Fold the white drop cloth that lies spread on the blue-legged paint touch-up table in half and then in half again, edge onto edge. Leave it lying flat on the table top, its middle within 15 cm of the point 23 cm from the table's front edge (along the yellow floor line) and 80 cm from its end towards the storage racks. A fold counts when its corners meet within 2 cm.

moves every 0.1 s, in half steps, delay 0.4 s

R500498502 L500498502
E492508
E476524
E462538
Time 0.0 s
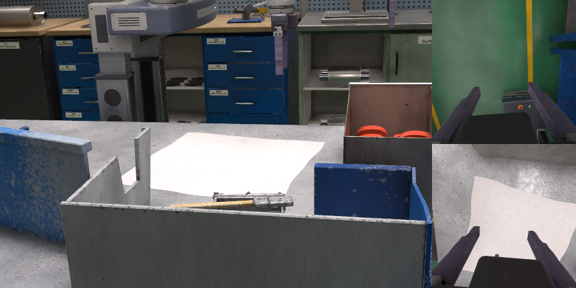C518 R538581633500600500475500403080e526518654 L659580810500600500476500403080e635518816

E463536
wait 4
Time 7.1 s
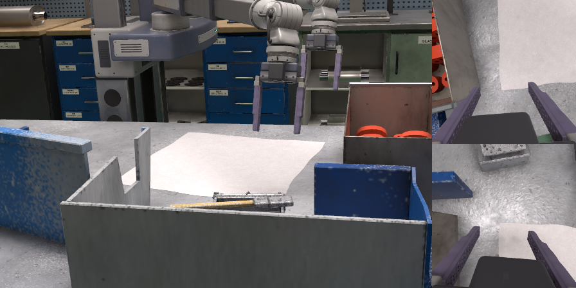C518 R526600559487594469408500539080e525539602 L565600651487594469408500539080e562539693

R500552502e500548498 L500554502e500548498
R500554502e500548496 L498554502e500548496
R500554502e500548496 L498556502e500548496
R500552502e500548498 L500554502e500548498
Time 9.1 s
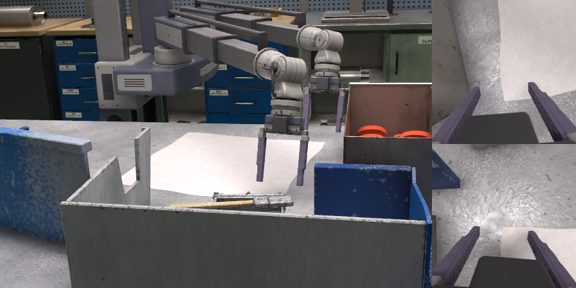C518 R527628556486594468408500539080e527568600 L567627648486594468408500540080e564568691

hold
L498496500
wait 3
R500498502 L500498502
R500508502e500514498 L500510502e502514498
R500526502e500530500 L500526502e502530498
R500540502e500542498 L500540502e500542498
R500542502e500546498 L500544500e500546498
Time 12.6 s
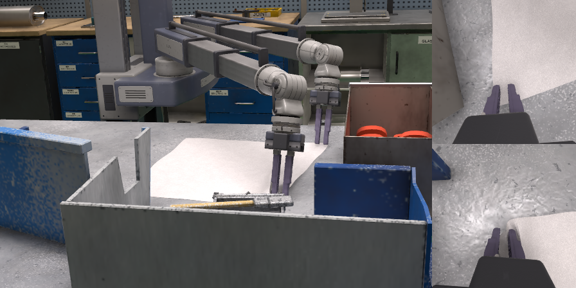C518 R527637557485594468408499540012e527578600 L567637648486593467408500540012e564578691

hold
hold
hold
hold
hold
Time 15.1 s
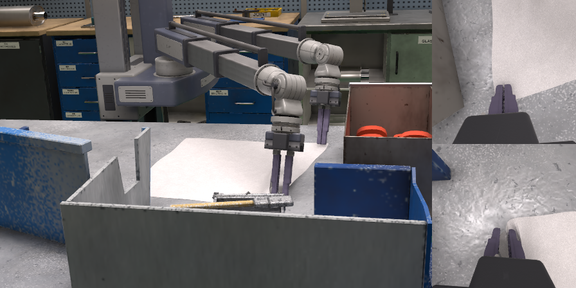C518 R527637557486594468408500540015e527578600 L567637648486593467408500540006e564578690

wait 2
R498496500 L500496500
R498484500e498486498 L500484500e498486498
R498468500e498470498 L500468500e498470498
R500454502e500460498 L498456502e498460498
R500456502e500462500 L498458504e498462498
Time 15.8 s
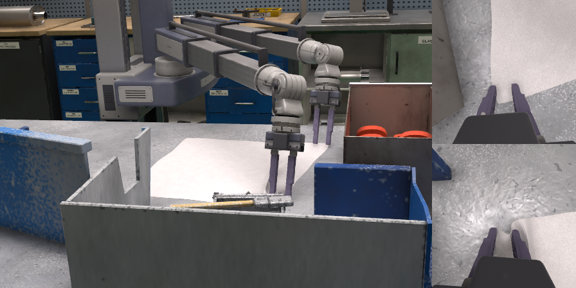C518 R527637557486594467408500540024e527578600 L567637648486593467408500540025e564578690

R500472502e500478498 L500474502e500478498
hold
hold
hold
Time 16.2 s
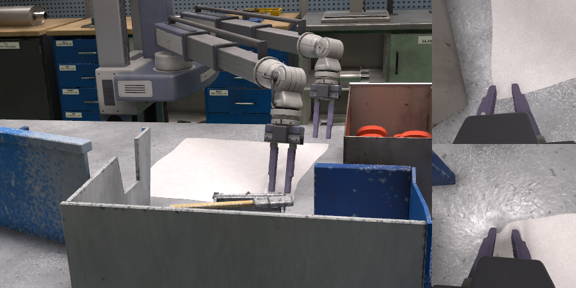C518 R527632556486594468408500540024e527574600 L567632648486594468408500540025e564574690

hold
R500494502500500500540 L500496502500500500540
R500496502500500500540 L500496502500500500540
R500496502500500500540 L500496502500500500540
R500494502500500500540 L498496502500500500540
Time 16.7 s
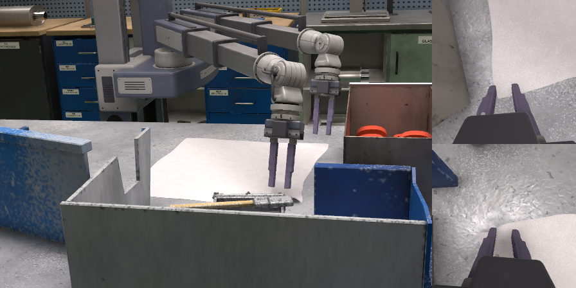C518 R527630556486594468408500540024e527571600 L567630647486594468408500540025e564571690

R500494502500500500540 L498496502500500500540
R500494502500500500540 L498496502500500500540
R500496502500500500533 L500496502500500500536
hold
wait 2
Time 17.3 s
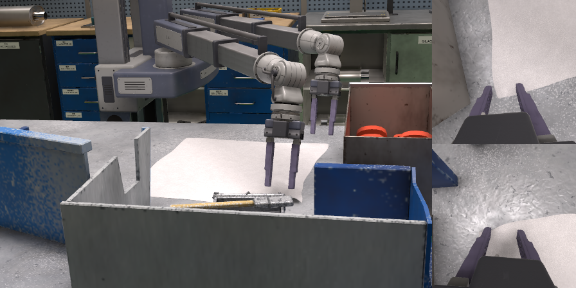C518 R527630557486594468408500540047e527571600 L567630648486594468408500540044e564571690

hold
hold
hold
hold
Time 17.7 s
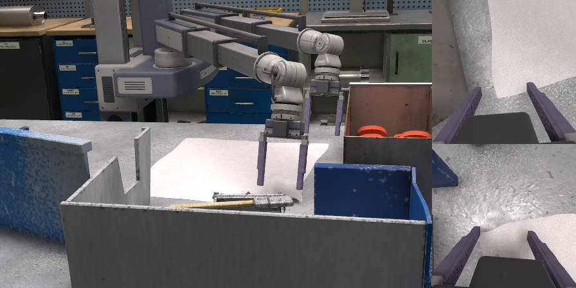C518 R527630557486594468408500540080e527571600 L567630648486594468408500540079e564571690

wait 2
R519494490500494502493 L500496498500494500489
R540494478500488502486 L499496494500488500478
R555496470500484502500 L499496490500484502500
R550496473500484500500 L499496490500486502500
R531494485 L499496494500492500500
L500496500500496500500
R502494502 L500496502
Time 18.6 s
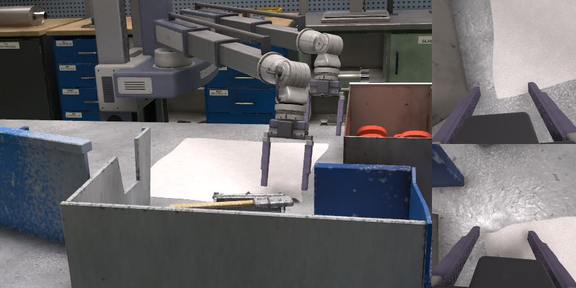C518 R531630554487594467407499536080e530571598 L567630647487594467407499536080e564571690

hold
hold
hold
hold
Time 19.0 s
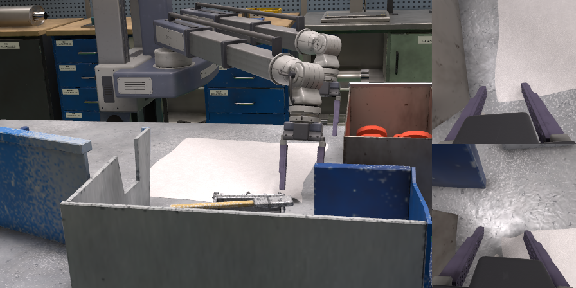C518 R538630551489594467405499530066e535571595 L567630645488594467405499530058e563571689

hold
R498496502 L500498502
R498504502e500510500 L500506502e498510498
R500520502e500526500 L500522502e498526498
R500534502e502538498 L500536502e498538498
R500536502e502540498 L500538502e498540498
R500522502e500528498 L498524502e498528498
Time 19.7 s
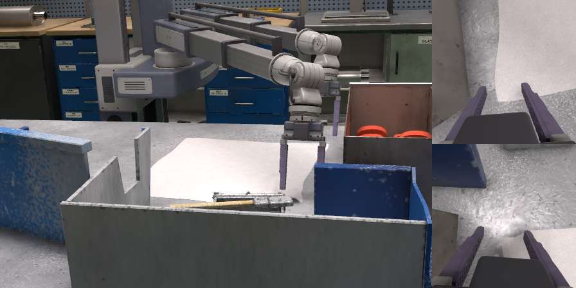C518 R538630551489594467405499530066e535571595 L567630645488594467404498529058e563571689

hold
L500500500
hold
hold
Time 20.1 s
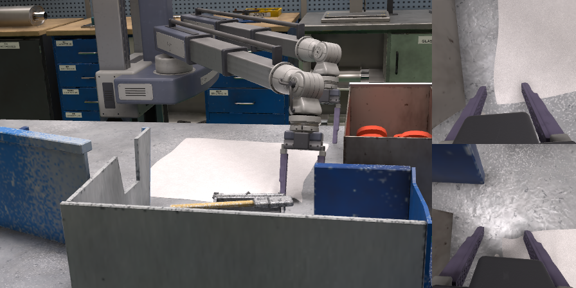C518 R538637551489594467405499530066e535577595 L567636645488594467404499529058e563577689

R500492500492500501500
R500486502484500504500
R499486514486498503500
R499494526
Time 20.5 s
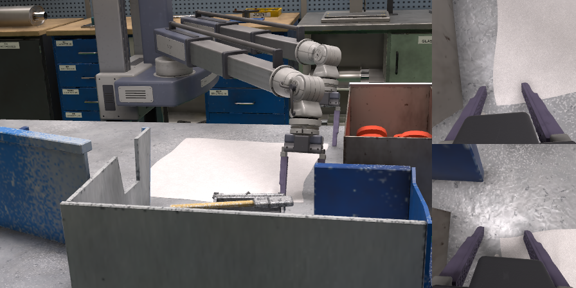C518 R538637551488594467405499530066e535579595 L566637646488594467404498529058e563579689

R498504520506500497500
R501512510514500495500
R500510500514500497500
hold
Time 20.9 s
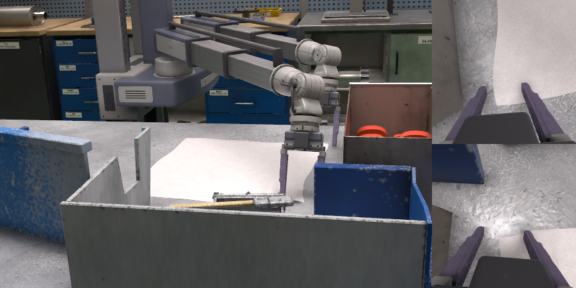C518 R538636552487591460404499530066e536579600 L566637646488593466404498529058e563579689

hold
hold
hold
hold
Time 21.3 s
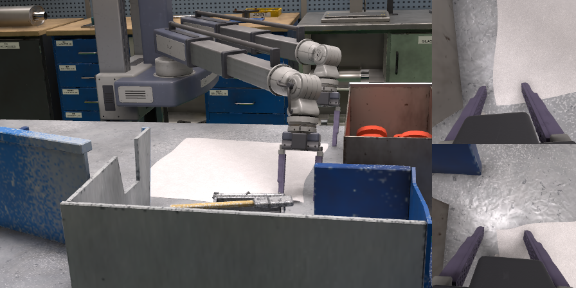C518 R537637554489593466404499529066e535579599 L566637646488593466404498529058e563579689

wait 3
R502500500500500498460 L500500500500500498460
R502500500500500498460 L500500500500500498460
R502500500500500498460 L500500500500500498460
hold
L504500500500500498460
L504500500500500498490
L504502500500500498490
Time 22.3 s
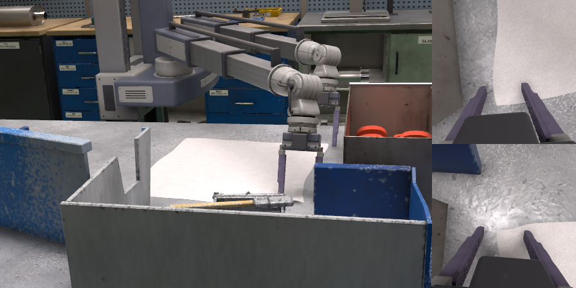C518 R537637554488593466404498529066e535579598 L566637646488593466404498529057e563579689

L504502500500500498490
R502500500500500498460 L504502500500500498494
R504500502500500498460 L504502500500500500494
R504500502500500498460 L502502500500500500483
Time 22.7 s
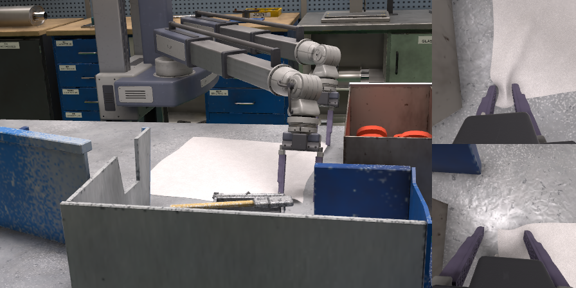C518 R537637554488594467404498529066e535579598 L566637646488593466404498529021e563579689

R506500499500500498490
R506500499500500498490
R506500497500500498490
R504500500500500498492
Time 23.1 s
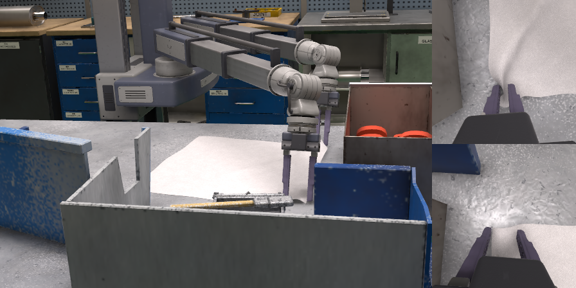C518 R537637555488593467404498529037e535579598 L566637646488593466404498529009e563579689

R500500498500500500490
R500500500500500500490
R504500498500500498493
R504500500500500498494
